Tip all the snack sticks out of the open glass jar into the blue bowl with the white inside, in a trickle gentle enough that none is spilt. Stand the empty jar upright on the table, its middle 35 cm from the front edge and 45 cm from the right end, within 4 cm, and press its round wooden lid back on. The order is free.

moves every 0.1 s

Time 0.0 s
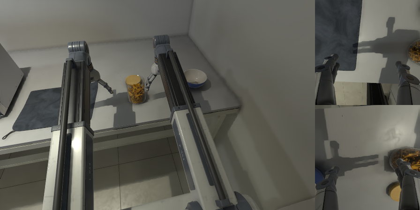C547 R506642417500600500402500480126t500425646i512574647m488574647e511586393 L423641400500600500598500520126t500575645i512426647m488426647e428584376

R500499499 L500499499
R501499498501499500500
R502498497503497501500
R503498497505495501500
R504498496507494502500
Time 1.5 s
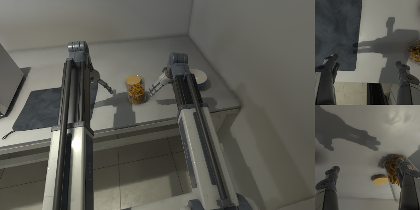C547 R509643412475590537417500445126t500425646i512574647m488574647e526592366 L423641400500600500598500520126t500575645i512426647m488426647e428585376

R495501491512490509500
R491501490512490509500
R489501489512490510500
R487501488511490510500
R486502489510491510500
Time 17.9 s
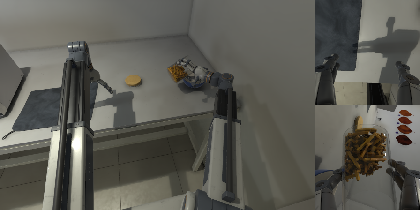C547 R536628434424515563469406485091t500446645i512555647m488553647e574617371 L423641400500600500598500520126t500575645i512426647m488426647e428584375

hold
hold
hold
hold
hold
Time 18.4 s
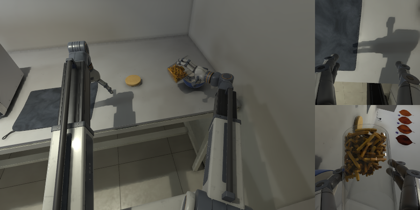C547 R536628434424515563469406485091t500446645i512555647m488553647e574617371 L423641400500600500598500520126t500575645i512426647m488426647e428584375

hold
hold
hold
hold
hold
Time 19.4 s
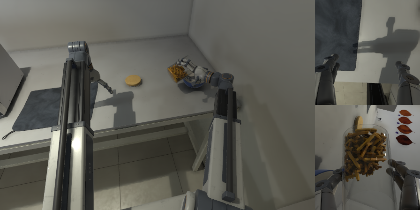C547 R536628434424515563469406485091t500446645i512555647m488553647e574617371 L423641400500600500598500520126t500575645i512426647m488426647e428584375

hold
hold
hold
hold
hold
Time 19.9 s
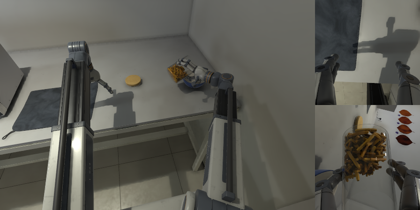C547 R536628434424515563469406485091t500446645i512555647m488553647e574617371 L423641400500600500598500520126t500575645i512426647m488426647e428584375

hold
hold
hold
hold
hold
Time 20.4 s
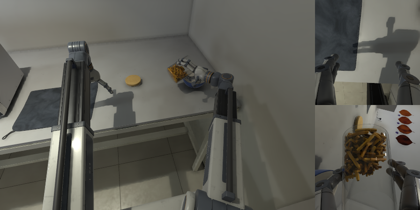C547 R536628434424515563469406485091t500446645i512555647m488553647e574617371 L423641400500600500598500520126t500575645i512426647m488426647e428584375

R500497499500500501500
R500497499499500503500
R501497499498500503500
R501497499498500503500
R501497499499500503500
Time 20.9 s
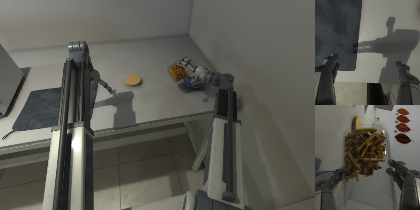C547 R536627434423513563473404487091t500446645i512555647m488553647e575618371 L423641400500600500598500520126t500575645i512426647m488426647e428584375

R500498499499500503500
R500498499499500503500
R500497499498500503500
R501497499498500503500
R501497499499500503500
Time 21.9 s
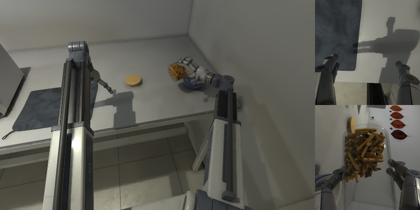C547 R537627435422508563484402492091t500446645i512555647m488552647e576621372 L423641400500600500598500520126t500575645i512426647m488426647e428584375

R501497499498500503500
R500498499498500503500
R501498499499500503500
R501498499499500503500
R501497499498500503500
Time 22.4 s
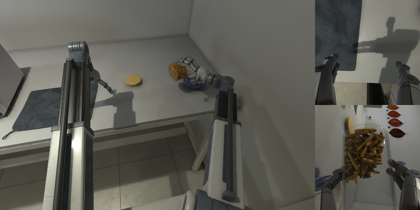C547 R538627435422505562489401495091t500446645i512555647m488552647e577622373 L423641400500600500598500520126t500575645i512426647m488426647e428584375

R501497499498500503500
R501497499499500504500
R501497499499500503500
R501497499499500503500
R501497499499500503500
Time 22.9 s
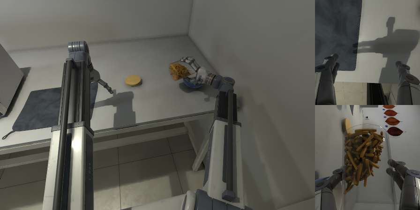C547 R538627435422502562495400497091t500446645i512555647m488552647e577623373 L423641400500600500598500520126t500575645i512426647m488426647e428584375

R501498499498500503500
hold
hold
hold
hold
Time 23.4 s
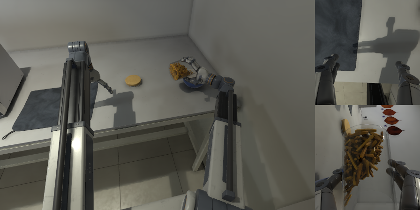C547 R538627435422502562497400499091t500446645i512555647m488552647e578624373 L423641400500600500598500520126t500575645i512426647m488426647e428584375

hold
hold
hold
hold
hold
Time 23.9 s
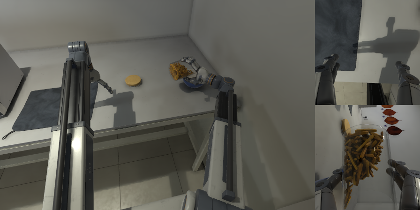C547 R538627435422502562497400499091t500446645i512555647m488552647e578624373 L423641400500600500598500520126t500575645i512426647m488426647e428584375

R500497499500500501500
hold
R500498499499500502500
hold
hold
R500497498499500502500
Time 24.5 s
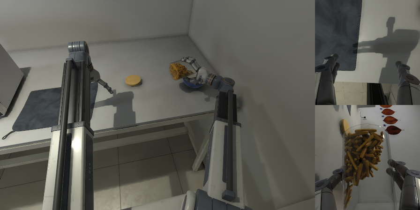C547 R538627435422501562499400499091t500446645i512555647m488552647e578624373 L423641400500600500598500520126t500575645i512426647m488426647e428584375

hold
hold
R500497499500500501500
R500498499499500502500
hold
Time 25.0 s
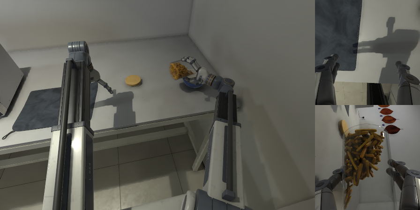C547 R539627435422499562502400501091t500446645i512555647m488552647e578625373 L423641400500600500598500520126t500575645i512426647m488426647e428584375

hold
R500497499500500502500
hold
R500498499499500501500
R499497499499500501500
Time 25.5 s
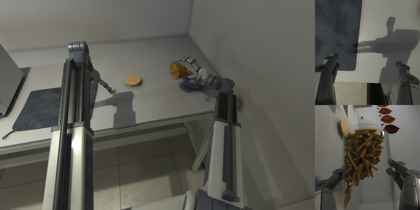C547 R539627435422498562503400502091t500446645i512555647m488552647e578625373 L423641400500600500598500520126t500575645i512426647m488426647e428584375

R499497499499500502500
R500497499
hold
R500497498499500502500
R500497498
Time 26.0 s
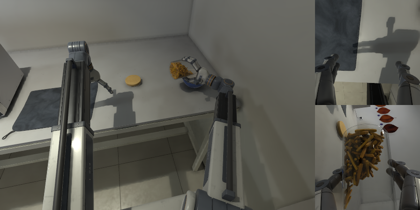C547 R539627435422497562506400503091t500446645i512555647m488552647e578626373 L423641400500600500598500520126t500575645i512426647m488426647e428584375

hold
R500497499500500501500
R500497499499500502500
hold
R500498499
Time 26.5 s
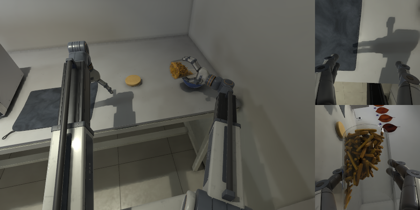C547 R539627435422496562508400504091t500446645i512555647m488552647e578626374 L423641400500600500598500520126t500575645i512426647m488426647e428584375

R501498499500500502500
R501498499499500502500
hold
R500497499499500501500
hold
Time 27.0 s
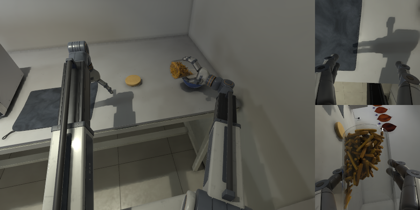C547 R539627436422495562510401506091t500446645i512555647m488552647e578627374 L423641400500600500598500520126t500575645i512426647m488426647e428584375

R500497499500500502500
R499497499500500502500
R499497498499500502500
Rt500532497i500474499m500477499
hold
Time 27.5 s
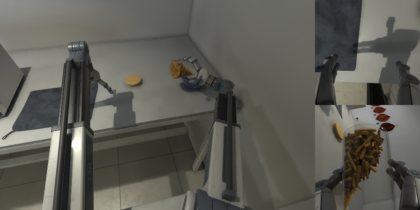C547 R539627436422494562513401506091t500446645i512555647m488552647e578627374 L423641400500600500598500520126t500575645i512426647m488426647e428584375

hold
hold
hold
hold
hold
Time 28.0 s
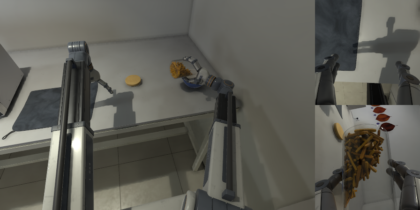C547 R539627436422494562513401506091t500446645i512554647m488552647e578627374 L423641400500600500598500520126t500575645i512426647m488426647e428584375

hold
hold
hold
hold
hold
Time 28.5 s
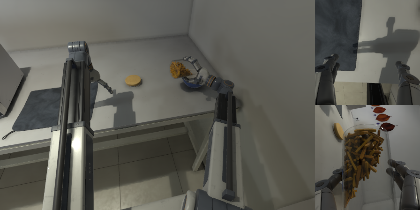C547 R539627436422494562513401506091t500446645i512554647m488552647e578627374 L423641400500600500598500520126t500575645i512426647m488426647e428584375

hold
R500498499
hold
R500498499499500501500
R500498499499500502500
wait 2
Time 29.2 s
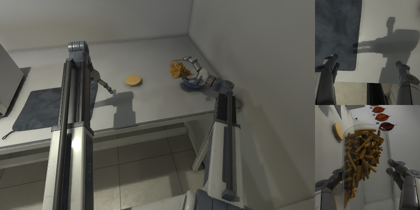C547 R539627436422493562514401507091t500446645i512554647m488552647e578628374 L423641400500600500598500520126t500575645i512426647m488426647e428584375

R500497498500500501500
R500497498499500502500
hold
hold
R499498499500500501500
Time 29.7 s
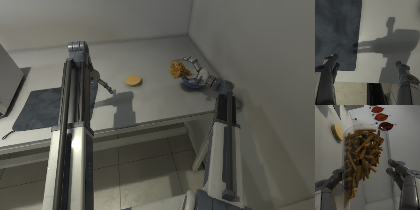C547 R539627436422492563516402508091t500446645i512554647m488552647e578628374 L423641400500600500598500520126t500575645i512426647m488426647e428584375

hold
R499497499499500502500
hold
hold
R500498499499500501500
hold
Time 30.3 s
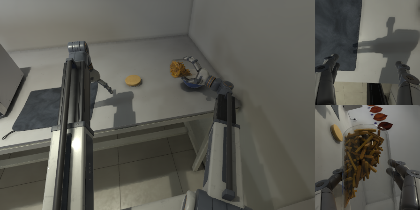C547 R539627436423492563518402509091t500446645i512554647m488552647e578628374 L423641400500600500598500520126t500575645i512426647m488426647e428584375

R500498498500500502500
R500498498
R500498499499500501500
R500498499499500501500
hold
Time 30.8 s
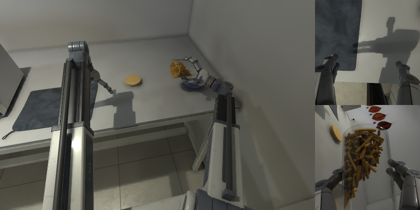C547 R539627436423490563520403510091t500446645i512554647m488552647e578629374 L423641400500600500598500520126t500575645i512426647m488426647e428584375

R500498499500500501500
R500497499499500502500
hold
hold
R499498499500500501500
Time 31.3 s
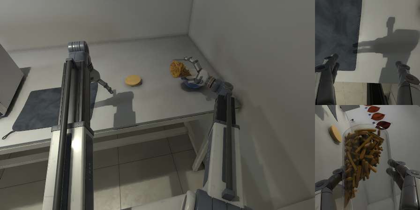C547 R539627436423490563522403511091t500446645i512554647m488552647e578630374 L423641400500600500598500520126t500575645i512426647m488426647e428584375

hold
R499497498499500501500
R500497498499500502500
R500497498
hold
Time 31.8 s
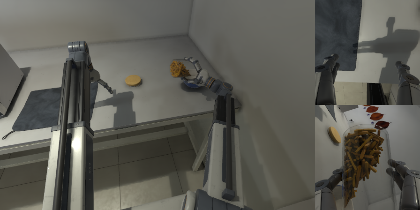C547 R539627436423488563524404512091t500446645i512554647m488552647e578630374 L423641400500600500598500520126t500575645i512426647m488426647e428584375

hold
hold
hold
R500496499
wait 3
R499498499499500501500
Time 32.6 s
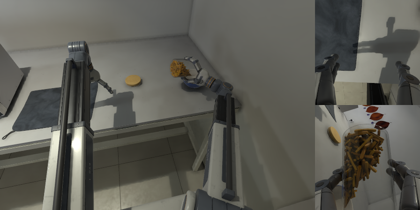C547 R539627436423488563524404512091t500446645i512554647m488552647e578630374 L423641400500600500598500520126t500575645i512426647m488426647e428584375

hold
hold
R501497499500500501500
R501498499
R500498499499500502500
R500498499
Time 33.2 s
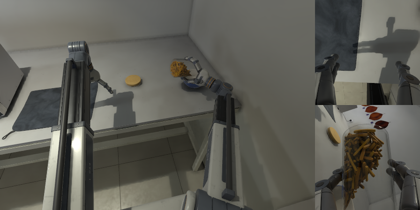C547 R540627436423488563526404513091t500446645i512554647m488552647e578631374 L423641400500600500598500520126t500575645i512426647m488426647e428584375

hold
R501497499500500501500
hold
R500497499499500501500
R500498499
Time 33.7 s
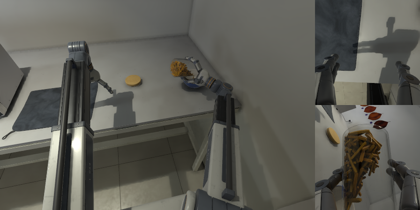C547 R540627436424487563528405514091t500446645i512554647m488552647e578631374 L423641400500600500598500520126t500575645i512426647m488426647e428584375

R500498499500500501500
R500497499500500501500
R500497499
R500497498499500501500
hold
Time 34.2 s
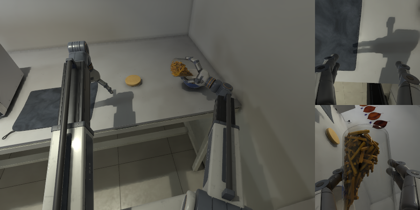C547 R540627436424487563528405514091t500446645i512554647m488552647e578631374 L423641400500600500598500520126t500575645i512426647m488426647e428584375

R501498499500500501500
R501498500500500501500
hold
R500497499499500501500
R500497498499500502500
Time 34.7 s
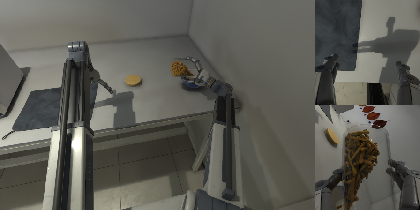C547 R540627436424486563530406515091t500446645i512554647m488552647e578631374 L423641400500600500598500520126t500575645i512426647m488426647e428584375

hold
hold
R500498499500500501500
hold
R500498499499500501500
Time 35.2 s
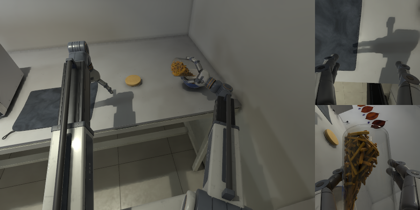C547 R541627436424485563532407516091t500446645i512555647m488552647e578632374 L423641400500600500598500520126t500575645i512426647m488426647e428584375

hold
R500497499500500501500
R500497499500500501500
hold
hold
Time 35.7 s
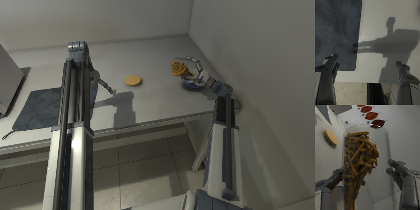C547 R541627437424484563533407516091t500446645i512555647m488552647e579632374 L423641400500600500598500520126t500575645i512426647m488426647e428584375

hold
hold
hold
R500497499500500501500
hold
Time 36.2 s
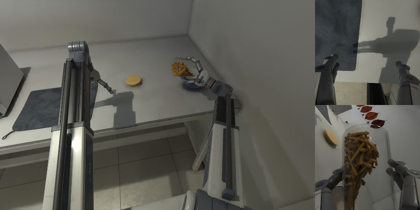C547 R541627437424484563533407516091t500446645i512555647m488552647e579632374 L423641400500600500598500520126t500575645i512426647m488426647e428584375

hold
R500498499499500501500
hold
hold
hold
R501497498
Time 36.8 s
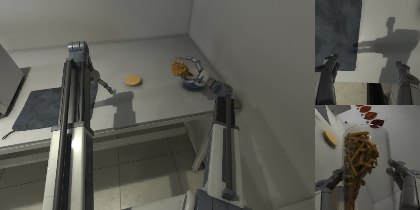C547 R541627437425484564534408517091t500446645i512555647m488552647e579633374 L423641400500600500598500520126t500575645i512426647m488426647e428584375

R501497499500500501500
R500497499
hold
R499498499499500501500
R500498499
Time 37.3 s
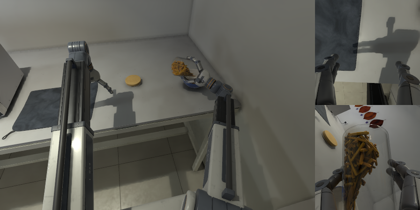C547 R541627437425483564536408518091t500446645i512555647m488552647e579633374 L423641400500600500598500520126t500575645i512426647m488426647e428584375

hold
hold
R500497499500500501500
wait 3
R500497498500500501500
hold
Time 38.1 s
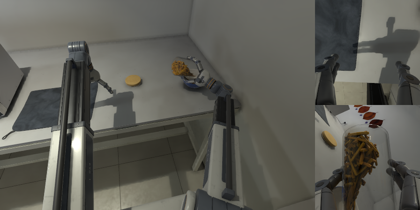C547 R541627437425483564537409518091t500446645i512555647m488552647e579633374 L423641400500600500598500520126t500575645i512426647m488426647e428584375

R500497499499500501500
hold
hold
R500497499500500501500
hold
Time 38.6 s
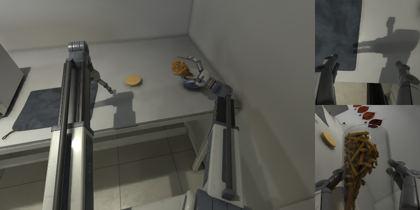C547 R542627437425482564538409519091t500446645i512555647m488552647e579633374 L423641400500600500598500520126t500575645i512426647m488426647e428584375

hold
hold
R500497499500500501500
hold
R500498499499500501500
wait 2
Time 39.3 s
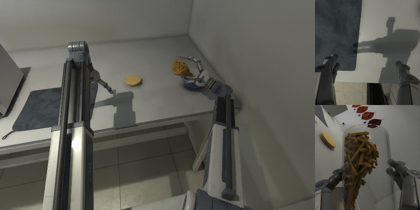C547 R542627437425481564539410520091t500446645i512555647m488552647e579634374 L423641400500600500598500520126t500575645i512426647m488426647e428584375

R500497498
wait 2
R500497499
hold
R500497499500500501500
hold
R500497499
R500497499499500501500
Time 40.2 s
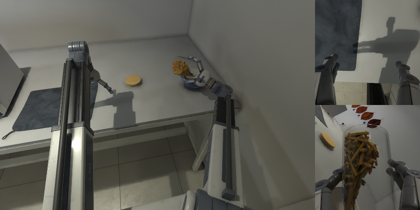C547 R542626437426481564540410520091t500446645i512555647m488552647e579634374 L423641400500600500598500520126t500575645i512426647m488426647e428584375

hold
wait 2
R500497499500500501500
hold
hold
R500498499500500501500
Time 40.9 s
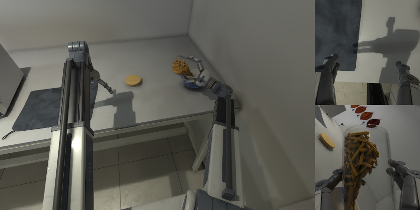C547 R542626437426480564541411520091t500446645i512555647m488552647e579634375 L423641400500600500598500520126t500575645i512426647m488426647e428584375

hold
R500497499499500501500
hold
hold
R500498499500500501500
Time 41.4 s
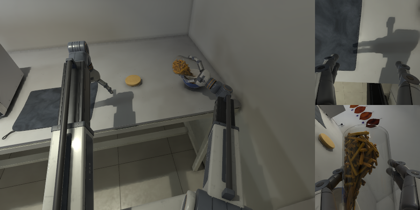C547 R542626437426480564542412521091t500446645i512555647m488552647e579634375 L423641400500600500598500520126t500575645i512426647m488426647e428584375

hold
R500497499
hold
R500497499499500501500
hold
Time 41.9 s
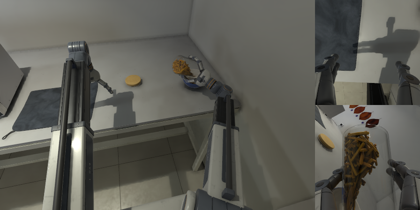C547 R543626438426480564543412522091t500446645i512555647m488552647e579634375 L423641400500600500598500520126t500575645i512426647m488426647e428584375

R500497498500500501500
hold
R500497499500500501500
hold
R500498499
R500498499499500501500
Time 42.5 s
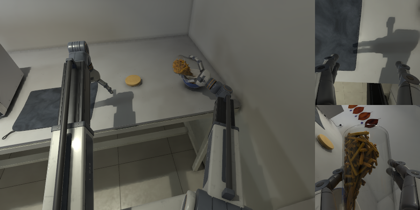C547 R543626438427479564544413522091t500446645i512555647m488552647e579634375 L423641400500600500598500520126t500575645i512426647m488426647e428584375

hold
R500497499
hold
R500497499500500501500
hold
hold
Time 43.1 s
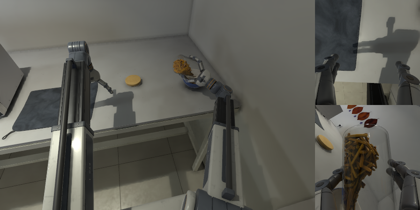C547 R543626438427478565546414522091t500446645i512555647m488552647e579635375 L423641400500600500598500520126t500575645i512426647m488426647e428584375

R500497499
hold
hold
hold
hold
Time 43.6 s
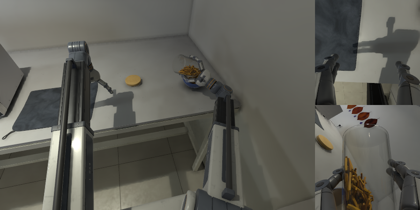C547 R543626438427478565546414522091t500446645i512555647m488552647e579635375 L423641400500600500598500520126t500575645i512426647m488426647e428584375

hold
hold
hold
hold
hold
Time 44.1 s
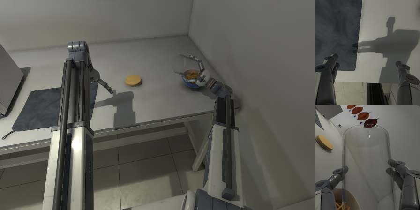C547 R543626438427478565546414522091t500446645i512555647m488552647e579635375 L423641400500600500598500520126t500575645i512426647m488426647e428584375

hold
hold
hold
hold
hold
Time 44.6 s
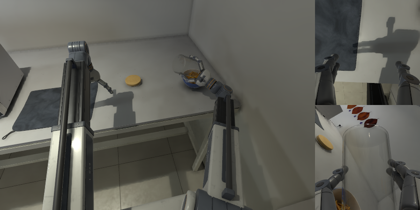C547 R543626438427478565546414522091t500446645i512555647m488552647e579635375 L423641400500600500598500520126t500575645i512426647m488426647e428584375

hold
hold
hold
R499497498500500499500
R498495498501500498500
